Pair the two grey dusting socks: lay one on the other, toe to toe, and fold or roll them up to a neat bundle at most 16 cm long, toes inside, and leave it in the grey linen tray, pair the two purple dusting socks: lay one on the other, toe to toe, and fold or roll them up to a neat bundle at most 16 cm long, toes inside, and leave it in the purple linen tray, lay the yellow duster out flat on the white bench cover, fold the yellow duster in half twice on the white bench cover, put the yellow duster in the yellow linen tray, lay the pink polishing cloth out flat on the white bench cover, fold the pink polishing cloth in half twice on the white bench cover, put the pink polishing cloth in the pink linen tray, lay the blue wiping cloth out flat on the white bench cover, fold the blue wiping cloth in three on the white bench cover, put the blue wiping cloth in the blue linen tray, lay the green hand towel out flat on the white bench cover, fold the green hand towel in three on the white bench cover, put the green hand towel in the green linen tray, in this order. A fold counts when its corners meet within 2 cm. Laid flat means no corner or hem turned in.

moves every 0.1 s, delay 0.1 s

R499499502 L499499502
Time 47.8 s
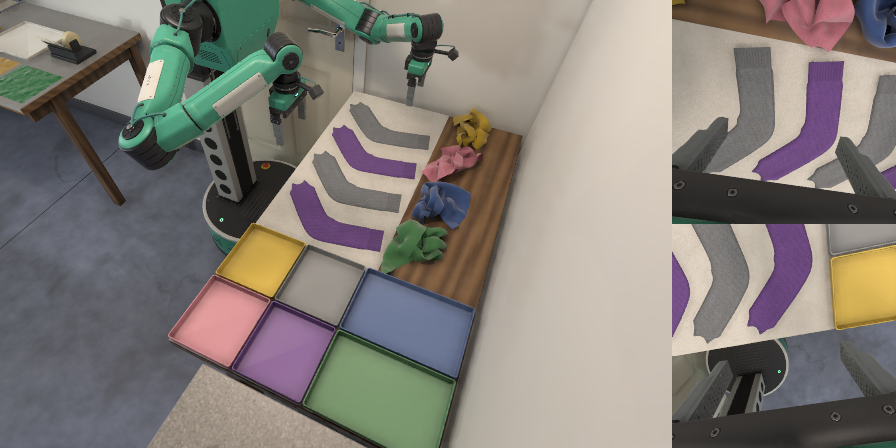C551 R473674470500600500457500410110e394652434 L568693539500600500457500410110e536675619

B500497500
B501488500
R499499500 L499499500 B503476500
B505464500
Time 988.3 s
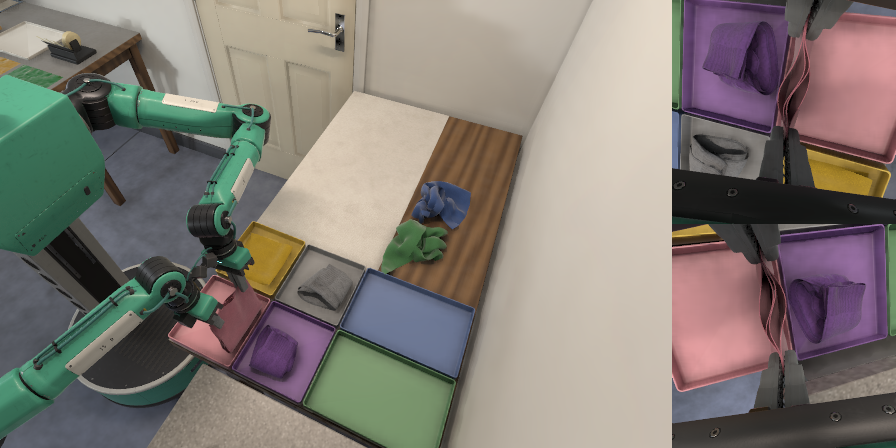C551 R433723353530595499587472459003e351677287 L443723376520595477413528541003e443678481

R479523510496500491500 L479522510496500492500
R479523510496500492500e490513497 L479522510496500492500
R480522510496500492500e492512498 L480520508496500492500
R481520509496500492500 L481520508496500492500e496512506
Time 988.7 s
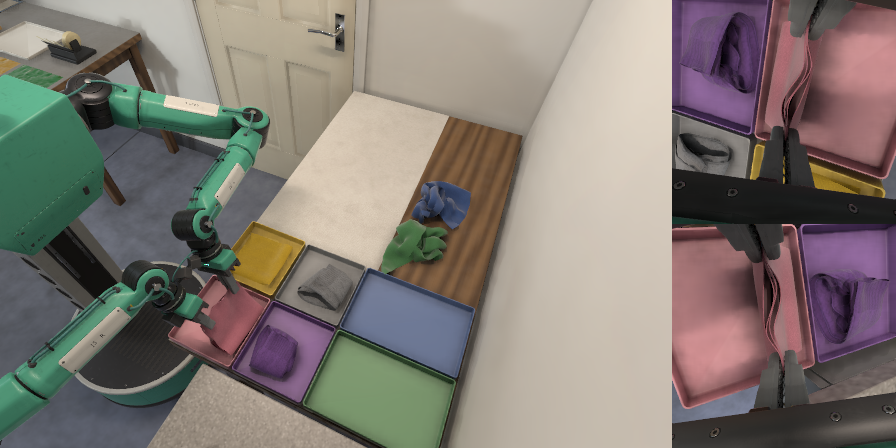C551 R425732357540591494583461461003e348681286 L436731380530591472417539540003e441683485

R480520509496500492500 L482520510496500492500
R481519509496500492500 L483519510496500492500
R482519509496500493500 L482519510497500492500
R483517508497500493500 L482517509497500493500
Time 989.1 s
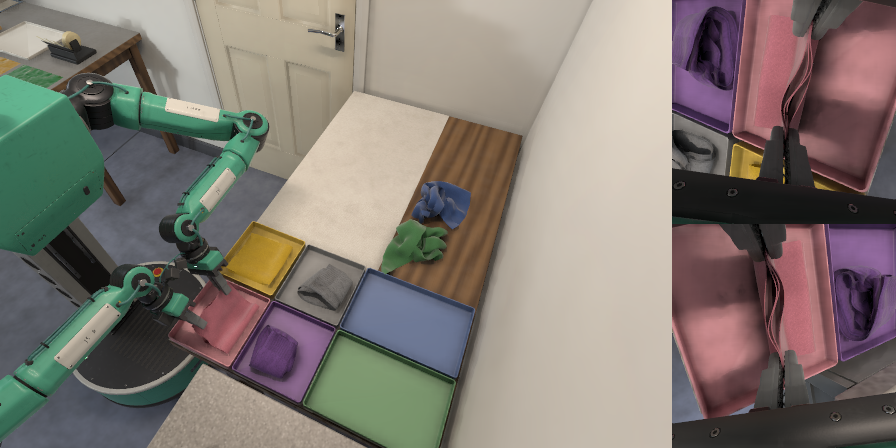C551 R417740361551585489578449464003e344687286 L429740384540586467422551537003e439689488

R484515508497500493500 L483515508497500493500
R485513507497500493500 L486514507497500493500
R486511506497500494500 L487513507497500494500
R488511505497500495500 L487512506497500495500
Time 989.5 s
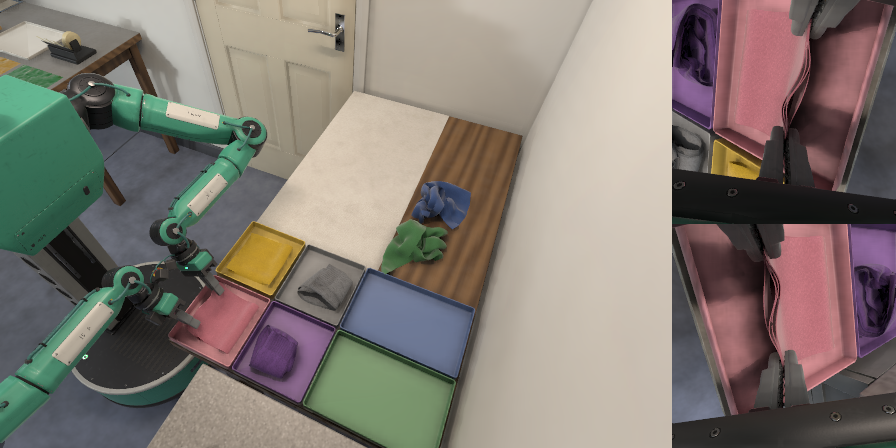C551 R411747363559579486573440466003e341694287 L423746387548580464428560535003e436695490

R490510505498500496500 L488509505498500495500
R494505503499500497500 L493506503
R497501501
hold
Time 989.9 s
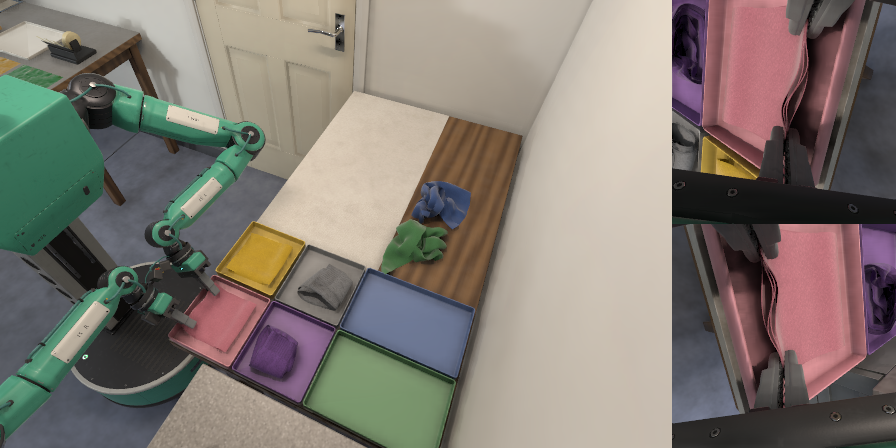C551 R408750365563576484569436467003e339699288 L419750388552576462431564533003e434700490

hold
R500499500500500500515 L500498500499500500514
R502498499500500500519 L501497499499500500519
R503496498 L502496499
R503496499500500500506 L503495498500500500506
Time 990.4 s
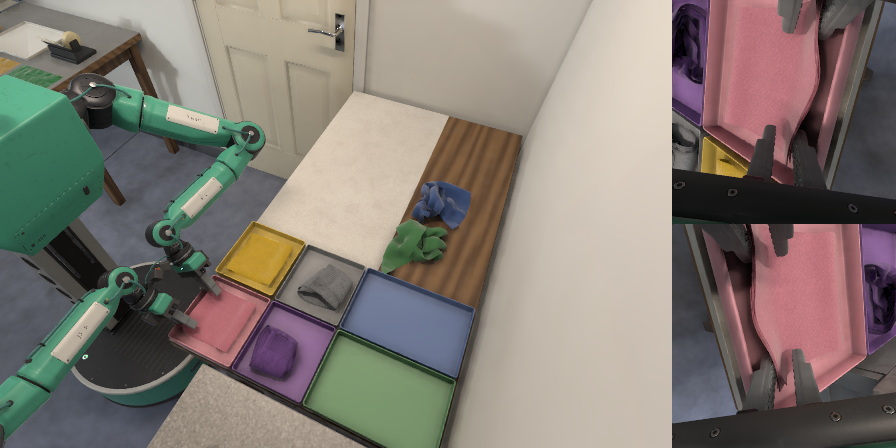C551 R409750365563576484569436467022e339698288 L420749388552576461431564533022e434700491

R502496499500500501500 L502495499501500500500
R499497500501500502500 L499496500501500501500
R496497502502500504500 L495497502502500504500
R493497503502500505500 L493498504503500506500
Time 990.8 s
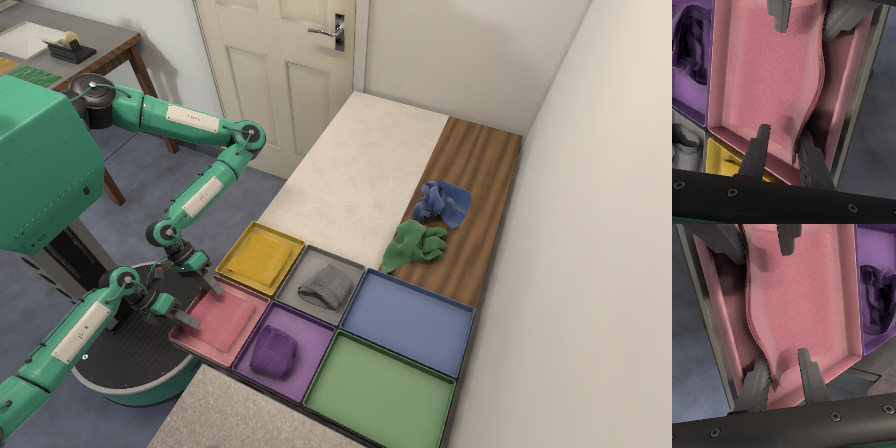C551 R409749364562577485570437467028e340697288 L420748388552577462430563533028e435699490

R493496504503500506500 L492497504503500506500
R493494503503500506500 L492494503503500506500e504492498
R494489503503500507500 L493489503503500507500
R494483503503500507500 L494483503503500507500
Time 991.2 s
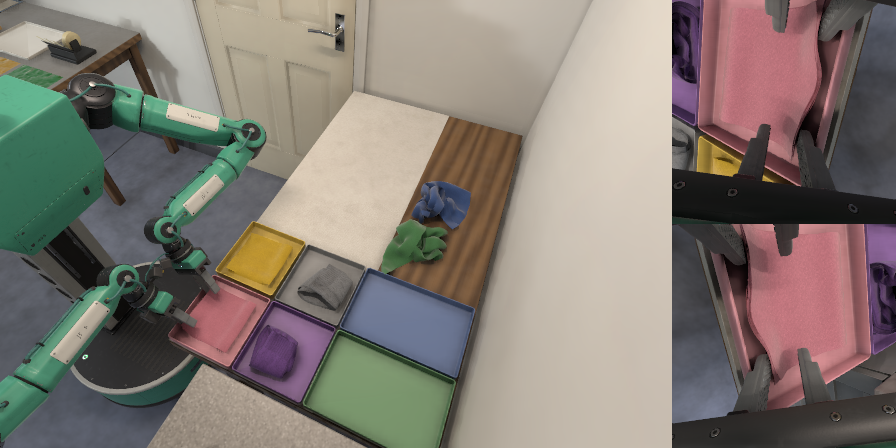C551 R407747365554583488576445465028e341695287 L417746389544583466424555536028e436696490

R495476503504500507500e507483496 L496476502504500507500
R497470501504500508500 L498468501504500508500
R502463498505500511500 L502462499505500510500
R506461497505500512500 L505461498505500511500
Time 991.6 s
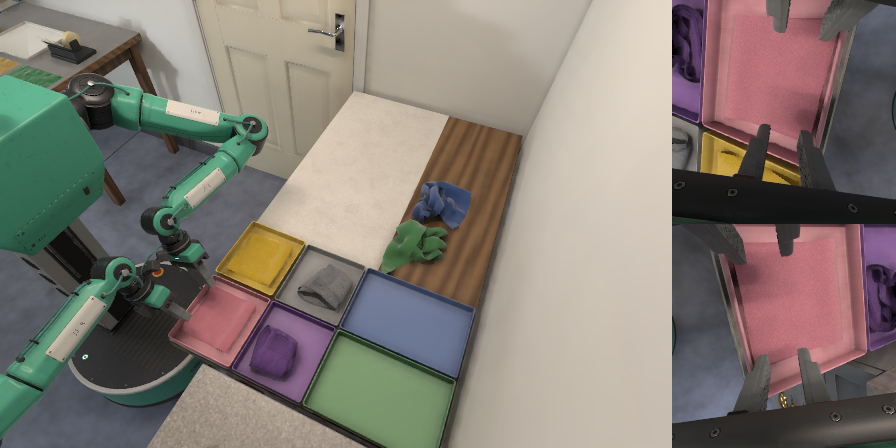C551 R405738366546588492581455462028e343689285 L416738389536588470420545538028e438691489

R505473498 L504474497504500508500
R501489499501500503500 L501489499
L499498500
hold
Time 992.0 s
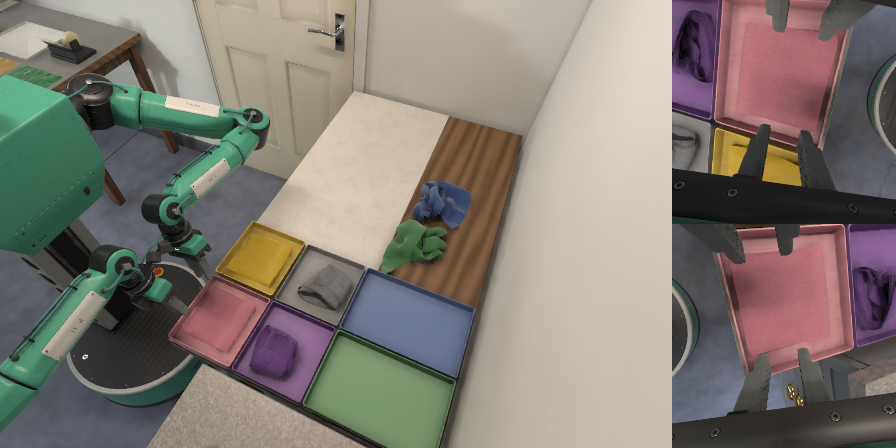C551 R407727365536593496585466460028e345682285 L418727389525593475415534541028e441685487

hold
hold
R500500501 L500500501
R500501501
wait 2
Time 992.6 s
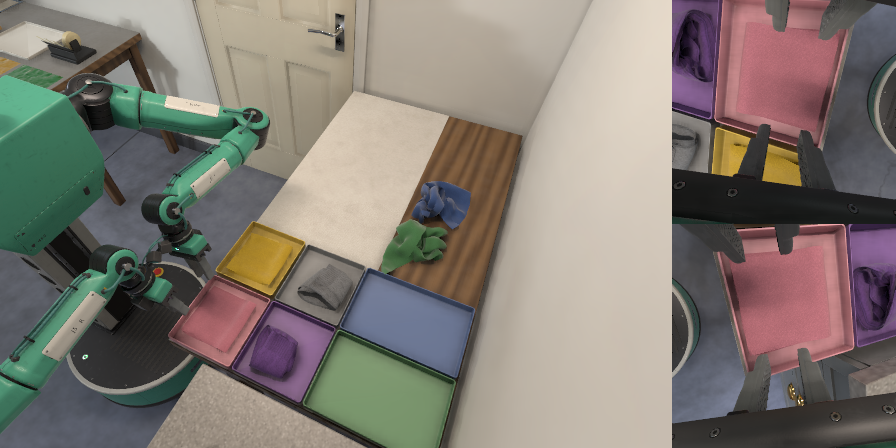C551 R407728365536593497585466460028e345683285 L418727389526593475415534540028e441685487

hold
B501502500
B502507500
L500500501 B504515500
B507524500
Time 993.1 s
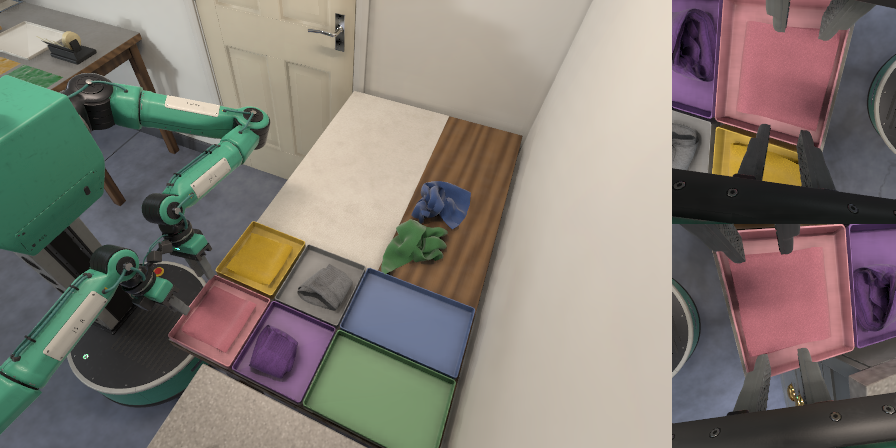C551 R408728366536593497585466460028e347683287 L419727390526593475415534541028e443685489

B509532500
B511539500
B513546500
B515552499
